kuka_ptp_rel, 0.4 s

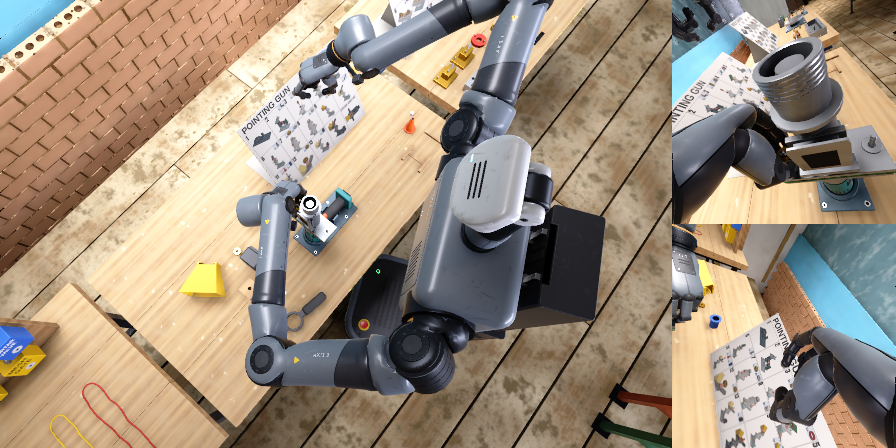R joints 40 121 -60 135 89 -23 17, 469 -370 335, 1 0 -100, 94 34 1, 16, tips 17 24 108, 26 68 109, 6 44 75, -13 40 66. L joints 60 32 -73 97 89 -53 -24, 448 -96 183, -17 3 -99, 7 100 1, 18, tips 17 -31 123, 25 -65 124, 6 -65 124, -13 -40 66. Torso joints 749. Base. Camera 229 252 1302, 8 -28 -96, -96 -28 0

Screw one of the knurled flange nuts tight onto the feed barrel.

R: PTP_REL {A1 0.01, A2 0.36, A3 -0.03, A4 0.34, A5 -0.09, A6 0.18, A7 0.17}
R: GRIP(15.5)
L: PTP_REL {A1 7.40, A2 -17.45, A3 2.38, A4 -26.08, A5 14.51, A6 -29.52, A7 -47.37}
L: GRIP(0.7)
L: SET_thumb({thumb_x 0.2, thumb_y -2.9, thumb_z -0.9})
L: SET_index({index_x -0.1, index_y 2.4, index_z -0.8})
L: SET_middle({middle_x 0.0, middle_y 2.7, middle_z -0.8})
L: SET_ring({ring_x 0.0, ring_y -0.1, ring_z -2.7})
